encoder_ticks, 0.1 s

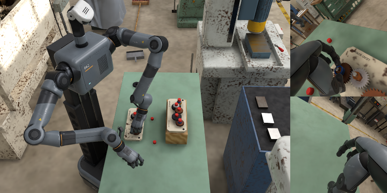R joints 18 69 -54 121 19 -52 65, 509 -221 117, 0 0 -100, 99 12 0, 43, tips 17 6 120, 27 87 121, 6 44 75, -13 40 67. L joints 98 28 -134 116 155 20 -56, 357 8 38, -3 -3 -100, -20 98 -2, 8, tips 17 -28 108, 25 -61 109, 6 -45 63, -14 -43 56. Torso joints 812. Base. Camera 1051 -772 1358, -44 56 -70, 82 57 -5
2258,2828,1438,3426,2266,1454,2783,43,17,6,120,27,87,121,6,44,75,-13,40,67,3165,2364,521,3366,3807,2273,1407,8,17,-28,108,25,-61,109,6,-45,63,-14,-43,56,812,0,0,2048

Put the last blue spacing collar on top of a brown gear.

2258,2828,1438,3426,2267,1455,2783,43,16,7,120,27,86,121,6,44,75,-13,40,66,3158,2361,521,3359,3804,2273,1407,0,19,-35,105,24,-52,104,6,-45,64,-13,-43,56,812,0,0,2048
